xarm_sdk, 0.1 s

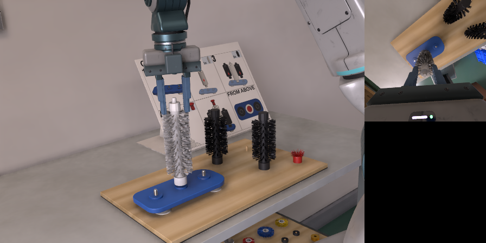R 525 101 214, 0 0 -100, -28 -96 0, 37. Camera -234 418 434, 88 -38 -29, -42 -91 -7
arm.set_servo_cartesian([524.9, 100.7, 213.7, -180.0, -0.1, -16.3])
arm.set_gripper_position(287)

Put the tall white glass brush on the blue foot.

arm.set_servo_cartesian([524.6, 101.6, 213.5, -180.0, -0.1, -21.3])
